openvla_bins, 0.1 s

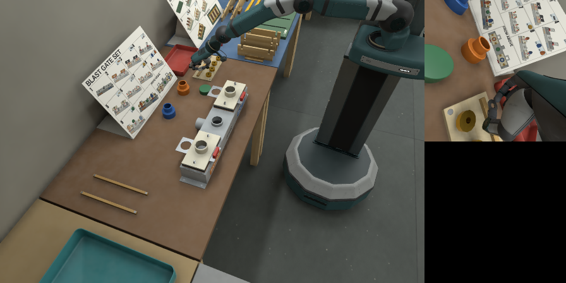R -61 -359 1510, 0 42 91, -99 9 -4, 8, tips 18 31 106, 18 62 108, 7 44 67. Base. Camera 1801, -4 -63 -78

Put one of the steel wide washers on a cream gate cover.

140 133 115 129 126 122 15 128 128 129 128 128 128 128 128 128 128 128 128
